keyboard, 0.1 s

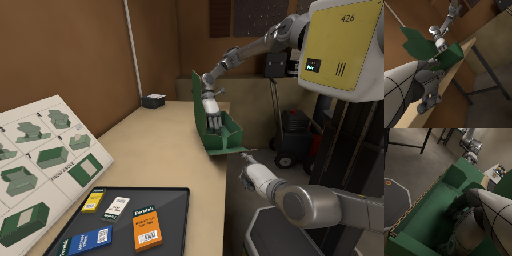R 92 395 803, 0 100 -1, 16 -1 -99, 61, tips 12 12 134, 25 89 135, 7 90 135, -12 90 131. L 163 425 448, -16 87 46, 28 49 -83, 0, tips 30 -104 101, 29 -154 106, 6 -37 82, -11 -34 77. Camera 1263, -2 43 90, 100 4 0

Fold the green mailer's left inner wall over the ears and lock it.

R> x1 L> a1 r5 w3
